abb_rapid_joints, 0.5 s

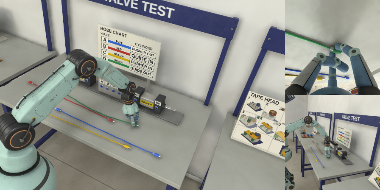R joints 20 46 85 -15 38 74, 535 -252 17, 3 -22 -97, 13 -97 22, 24, tips 0 29 102, 14 8 149, -13 7 148. Torso joints 291. Base. Camera -435 -690 1032, 74 30 -60, 45 -89 11
MoveAbsJ [19.8,45.6,84.9,-14.8,37.9,73.9], vmax, fine, tool0;
g_MoveTo 24.0;
Set_thumb [0.0,28.6,102.1];
Set_index [14.3,7.7,149.1];
Set_middle [-13.3,7.4,148.4];
Set_torso [290.9];
Set_base [0.0,0.0,0.0];

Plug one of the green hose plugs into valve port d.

MoveAbsJ [19.8,43.7,85.0,-14.1,39.5,72.1], vmax, fine, tool0;
g_MoveTo 9.1;
Set_thumb [0.0,28.7,102.1];
Set_index [10.0,6.9,147.9];
Set_middle [-9.2,5.9,147.0];
Set_base [-0.2,0.1,0.0];
